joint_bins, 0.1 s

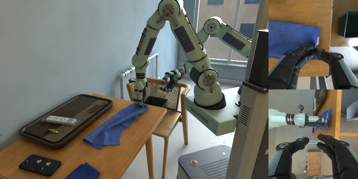R joints -53 66 -21 108 69 99 -9, 302 340 875, -49 86 -14, 7 -12 -99, 25, tips 0 -25 176, 15 23 178, -15 23 178. L joints 79 5 32 135 -43 35 107, 275 510 789, 0 0 -100, 71 -71 -1, 0, tips 0 9 176, 15 -8 178, -15 -8 179. Torso joints 399. Camera -782 873 1384, 87 -26 -41, -30 -95 -4

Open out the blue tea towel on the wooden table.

128 128 128 128 128 128 128 42 128 128 128 128 128 128 128 128 128 127 130 129 124 130 142 120 0 128 128 128 128 128 128 128 128 128 128
